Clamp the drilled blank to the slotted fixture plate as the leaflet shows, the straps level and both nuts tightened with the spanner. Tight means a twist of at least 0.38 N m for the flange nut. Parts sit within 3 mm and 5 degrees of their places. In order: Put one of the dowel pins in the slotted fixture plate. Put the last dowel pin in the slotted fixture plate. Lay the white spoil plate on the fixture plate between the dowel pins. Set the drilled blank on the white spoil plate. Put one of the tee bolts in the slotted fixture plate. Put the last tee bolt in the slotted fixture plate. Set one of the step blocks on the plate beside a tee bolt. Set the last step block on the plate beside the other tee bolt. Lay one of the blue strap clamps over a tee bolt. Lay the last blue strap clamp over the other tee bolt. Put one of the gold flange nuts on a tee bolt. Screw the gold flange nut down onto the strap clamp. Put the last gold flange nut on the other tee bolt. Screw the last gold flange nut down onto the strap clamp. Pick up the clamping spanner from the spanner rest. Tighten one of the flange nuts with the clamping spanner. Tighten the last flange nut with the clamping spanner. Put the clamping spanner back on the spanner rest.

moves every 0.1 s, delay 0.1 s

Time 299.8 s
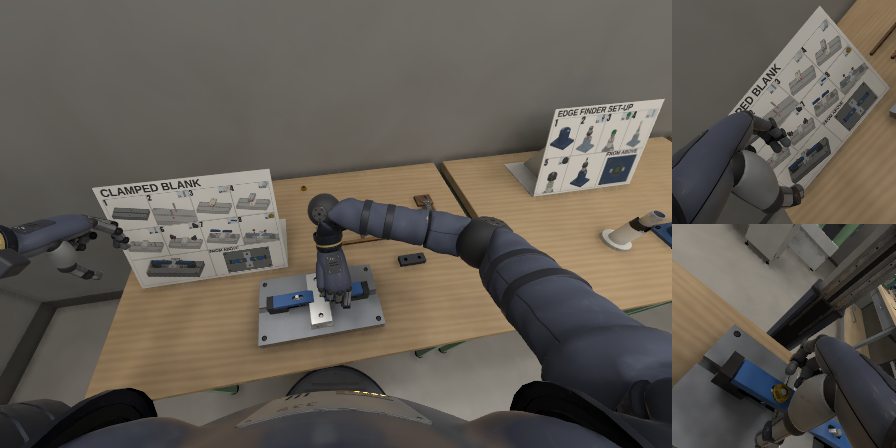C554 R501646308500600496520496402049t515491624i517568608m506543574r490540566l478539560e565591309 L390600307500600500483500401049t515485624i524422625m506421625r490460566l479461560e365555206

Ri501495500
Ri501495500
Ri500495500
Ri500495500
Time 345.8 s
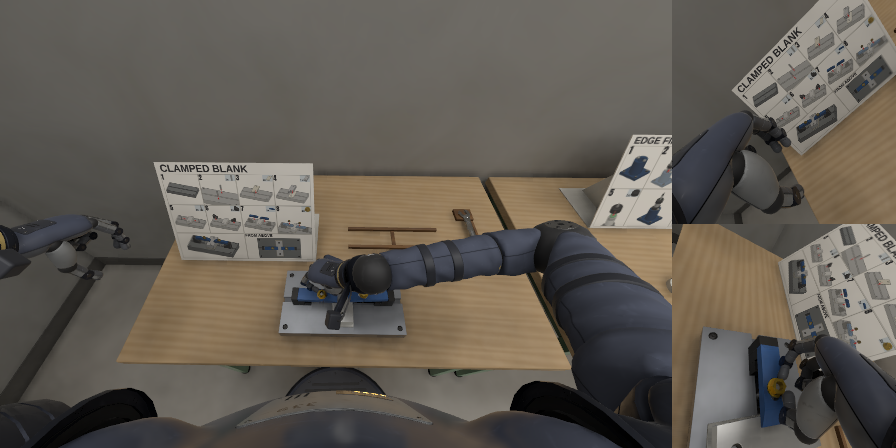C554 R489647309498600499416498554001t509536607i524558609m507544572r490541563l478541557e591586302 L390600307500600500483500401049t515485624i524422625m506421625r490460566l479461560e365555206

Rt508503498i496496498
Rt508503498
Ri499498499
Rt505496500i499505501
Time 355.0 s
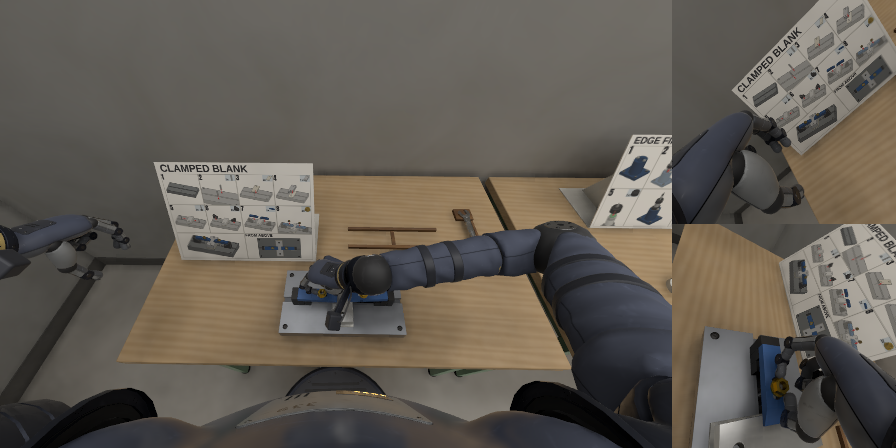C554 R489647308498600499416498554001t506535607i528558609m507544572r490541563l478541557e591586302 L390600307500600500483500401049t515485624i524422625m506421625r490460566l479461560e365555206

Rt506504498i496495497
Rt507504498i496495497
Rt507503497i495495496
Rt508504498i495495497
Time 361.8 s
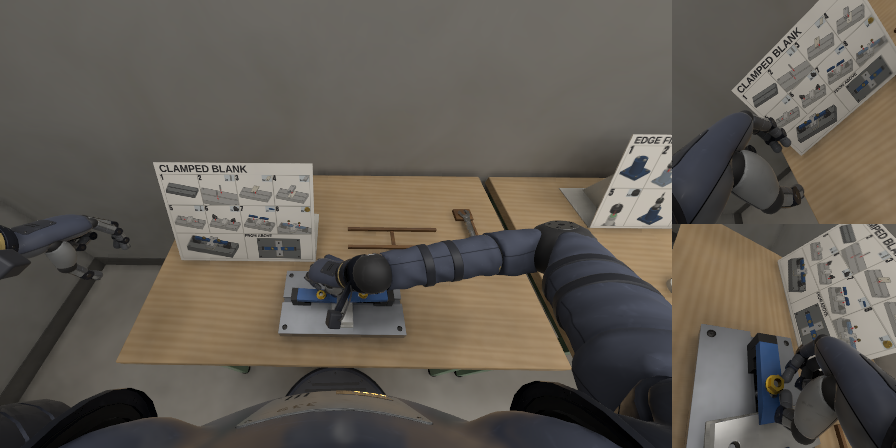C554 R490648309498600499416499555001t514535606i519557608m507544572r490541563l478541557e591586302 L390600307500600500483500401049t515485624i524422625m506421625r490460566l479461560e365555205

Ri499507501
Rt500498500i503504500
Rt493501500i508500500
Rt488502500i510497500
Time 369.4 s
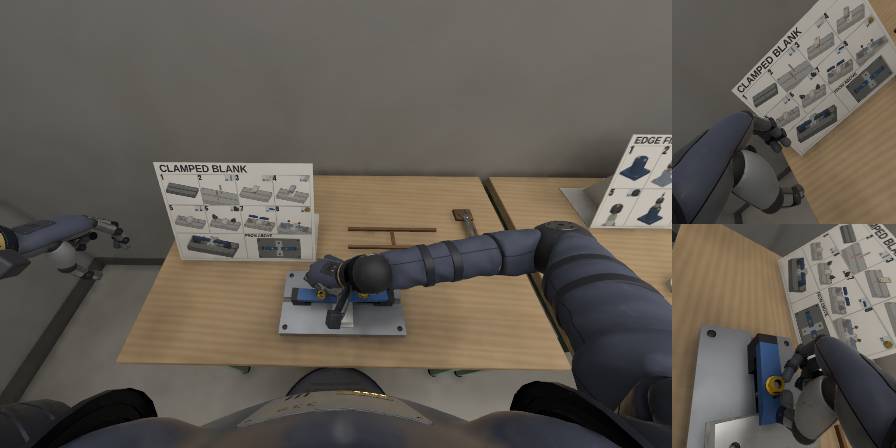C554 R490648309498600499416498555000t513535606i519557608m507544572r490541563l478541557e591586302 L390600307500600500483500401049t515485624i524422625m506421625r490460566l479461560e365555205

Rt505496500i499506501
Rt505495500i499508501
Rt503497500i501506500
R498500498t497499500i505502500
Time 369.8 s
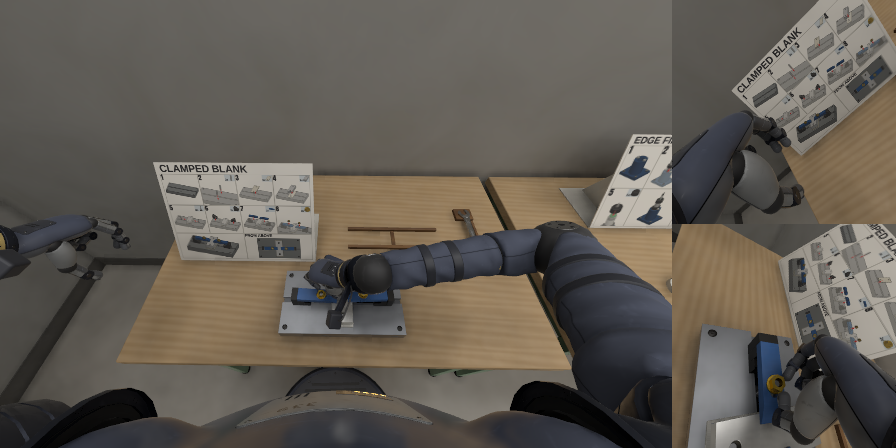C554 R489648308498600499416498554008t517531606i518563609m507544572r490541563l478541557e591586302 L390600307500600500483500401049t515485624i524422625m506421625r490460566l479461560e365555206

Rt490501500i509498500
Rt488503500i510496500
Rt492504500i506495500
Rt499505499i501494499
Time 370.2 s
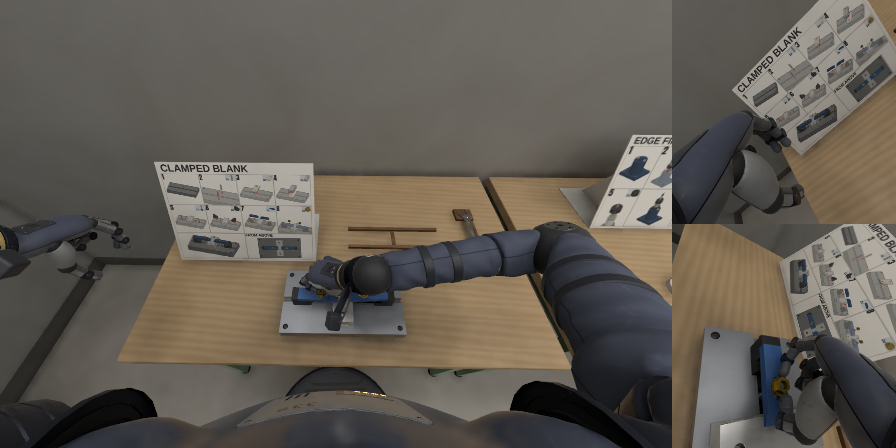C554 R489648308498600499416498554006t507532606i528562609m507544572r490541563l478541557e591586302 L390600307500600500483500401049t515485624i524422625m506421625r490460566l479461560e365555206

Rt504507499i497493498
Rt505507499i495493498
Rt505504499
Rt505503499i496495498
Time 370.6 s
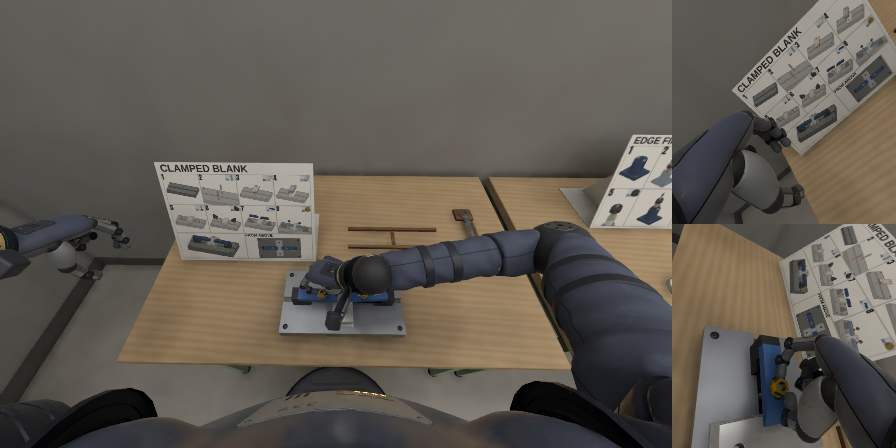C554 R489648309498600499416498554000t507536606i527558609m507544572r490541563l478541557e591586302 L390600307500600500483500401049t515485624i524422625m506421625r490460566l479461560e365555206

Rt506502498i497496497
Rt507502498i497497497
Rt508502498i496497498
Rt508502498i495497498
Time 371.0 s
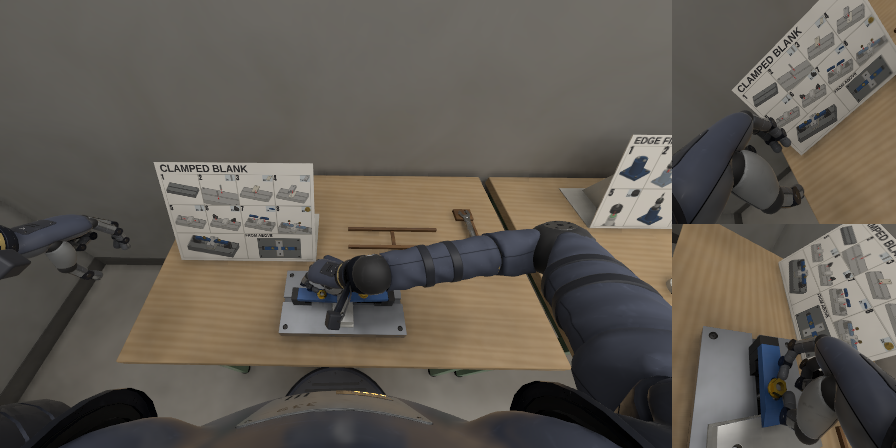C554 R489648309498600499416498554001t509535606i524558608m507544572r490541563l478541557e591586302 L390601307500600500483500401049t515485624i524422625m506421625r490460566l479461560e365555206

Rt508503498
Rt508502499
Ri499498499
Rt505496501i498504501
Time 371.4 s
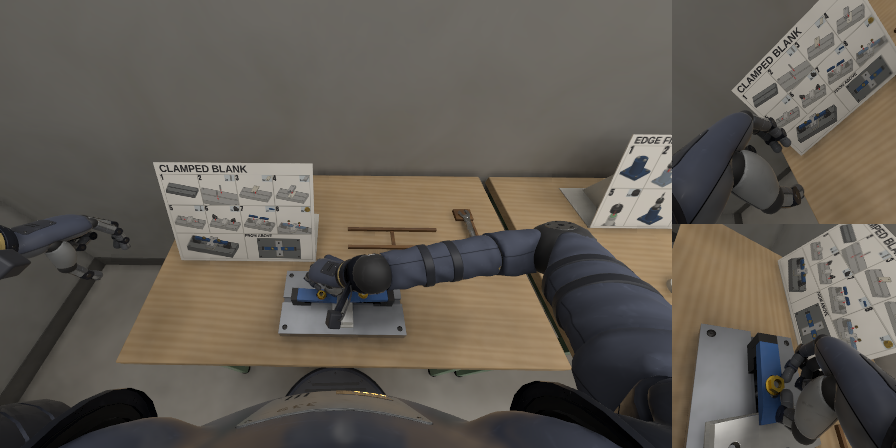C554 R490648309498600499416499555000t513536605i519556607m507544572r490541563l478541557e591586302 L390600307500600500483500401049t515485624i524422625m506421625r490460566l479461560e365555205

Rt505495500i498508501
Rt504495500i499508501
Rt500498500i503504500
Rt494500500i508500500
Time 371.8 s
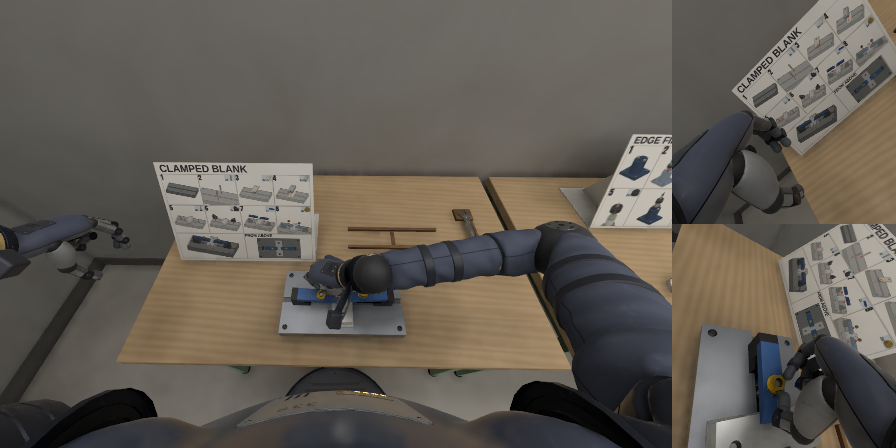C554 R489648308498600499416498554008t517530606i518564608m507544572r490541563l478541557e591586302 L390600307500600500483500401049t515485624i524422625m506421625r490460566l479461560e365555206

Rt489502500i511497500
Rt490503500i508495500
Rt496504500i503495500
Rt502506500i498493499
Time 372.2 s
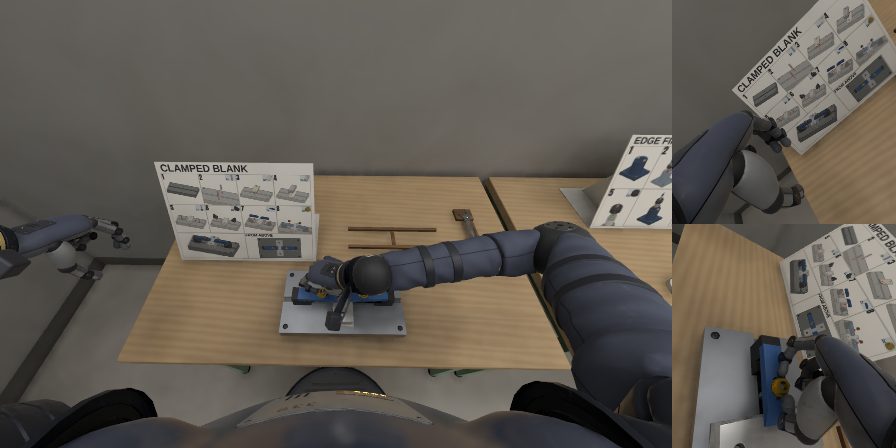C554 R489648308498600499416498554005t506532606i529561608m507544572r490541563l478541557e591586302 L390600307500600500483500401049t515485624i524422625m506421625r490460566l479461560e365555206

Rt505507499i496493498
Rt505505499i496494498
Rt505504499i496495498
Rt506503498
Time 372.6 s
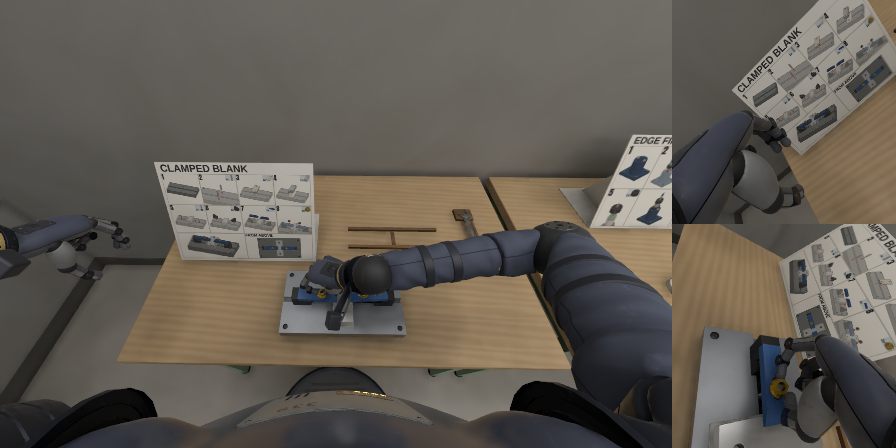C554 R489648309498600499416498554000t507536607i527558609m507544572r490541563l478541557e591586302 L390600307500600500483500401049t515485624i524422625m506421625r490460566l479461560e365555206

Rt507503498i496496497
Rt507503498i495496497
Rt508503498
Rt509503498i496497498
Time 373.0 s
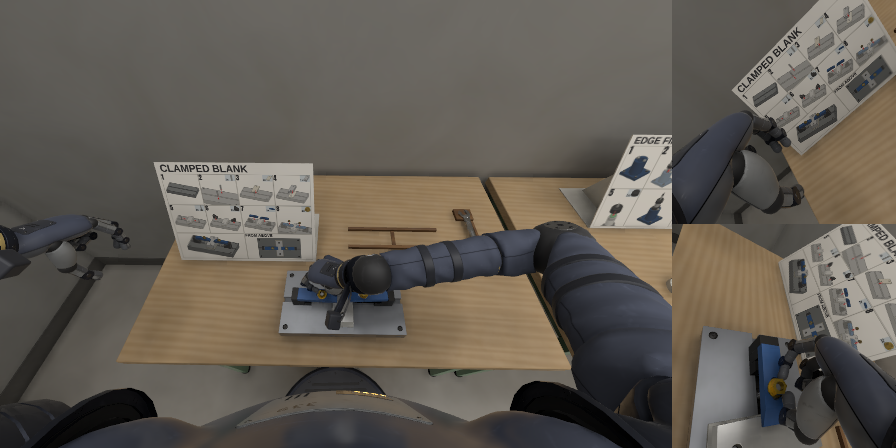C554 R489648309498600499416498554001t510535607i523558609m507544572r490541563l478541557e591586302 L390600307500600500483500401049t515485624i524422625m506421625r490460566l479461560e365555206

Ri497497498
Rt508503498
Rt505497501i498503501
Rt505495500i498506501
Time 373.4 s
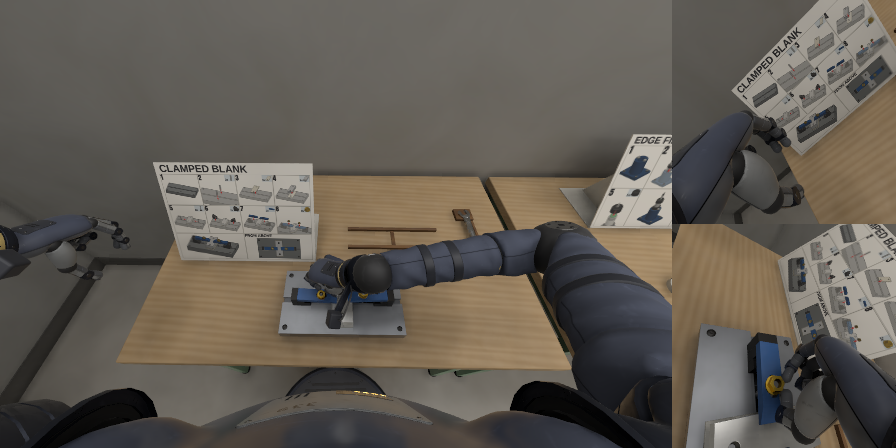C554 R490648309498600500416499555000t514536606i519557607m507544572r490541563l478541557e591586302 L390600307500600500483500401049t515485624i524422625m506421625r490460566l479461560e365555205

Rt505494500i499508501
Rt502497500i501505500
Rt497500500i506501500
Rt490502500i510498500
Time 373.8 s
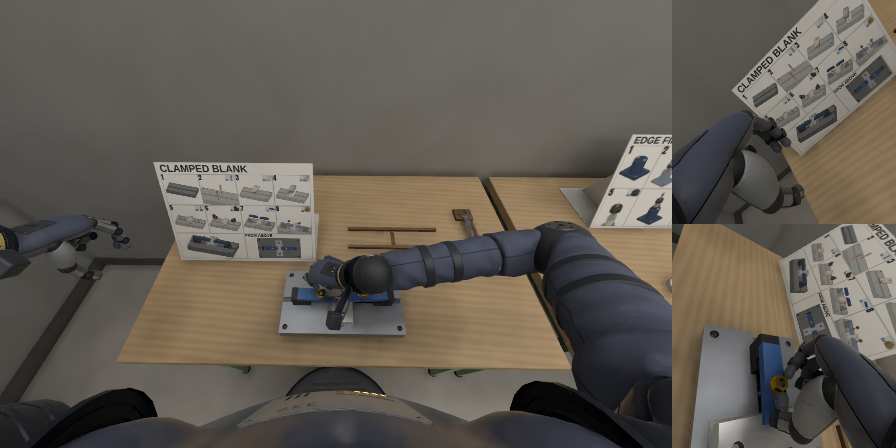C554 R489648308498600499416498554009t517530606i519564608m507544572r490541563l478541557e591586302 L390600307500600500483500401049t515485624i524422625m506421625r490460566l479461560e365555206

Rt489503500i510496500
Rt493504500i505495500
Rt499505499i500494499
Rt504507499i496493498
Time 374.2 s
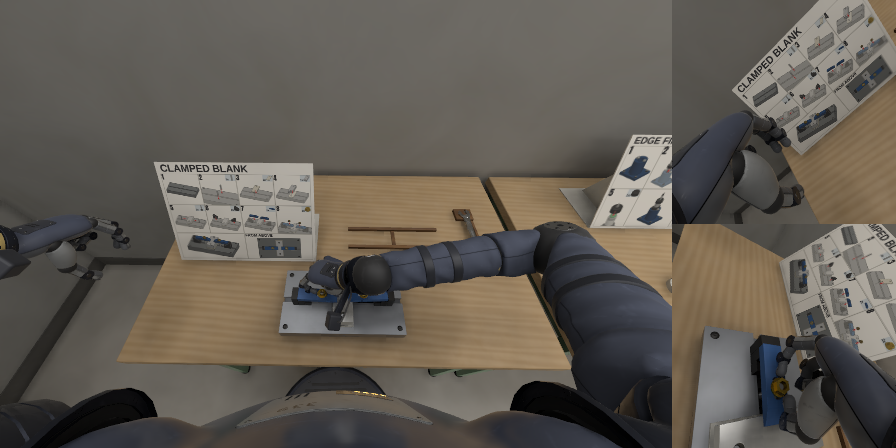C554 R489648308498600499416498554005t506532606i529561609m507544572r490541563l478541557e591586302 L390600307500600500483500401049t515485624i524422625m506421625r490460566l479461560e365555206

Rt505507498i496493498
Rt505504499i496495498
Rt506503499
Rt507502499i496496498
